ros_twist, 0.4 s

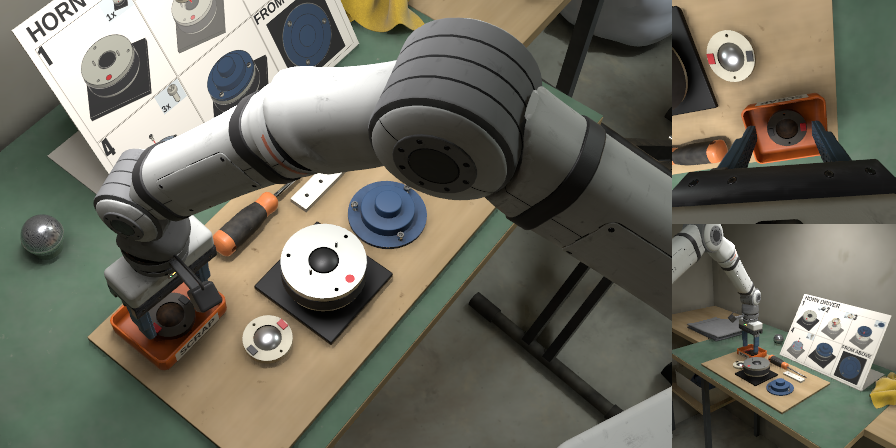R 526 431 55, 0 0 -100, -33 95 0, 70. Camera 0 494 1014, 48 -24 -84, -45 -89 1

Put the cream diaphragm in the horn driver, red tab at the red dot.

twist: {linear: {x: -0.129, y: -0.155, z: 0.003}, angular: {x: 0.00, y: 0.00, z: -1.83}}
gripper: {position: 0.070}
